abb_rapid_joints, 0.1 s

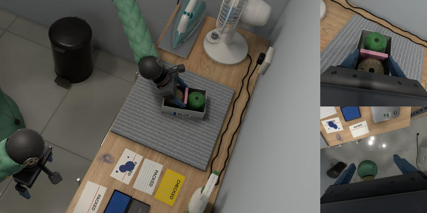R joints 77 53 -55 104 87 -115 48, 761 -344 320, 0 0 -100, 0 -100 0, 110. L joints 79 38 -88 85 39 -67 73, 1030 240 94, 68 18 -71, 26 -97 0, 80. Torso joints 630. Camera 1101 -626 1447, -9 50 -86, 92 38 12
T_ROB_R: MoveAbsJ [77.1,52.6,-55.1,103.6,87.4,-115.4,47.9], vmax, fine, tool0;
T_ROB_R: g_MoveTo 110.0;
T_ROB_L: MoveAbsJ [79.4,37.7,-87.6,84.9,38.9,-67.0,73.3], vmax, fine, tool0;
T_ROB_L: g_MoveTo 79.8;
Set_torso [630.3];

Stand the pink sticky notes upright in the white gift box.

T_ROB_L: MoveAbsJ [79.9,38.1,-87.1,86.1,39.3,-68.1,73.2], vmax, fine, tool0;
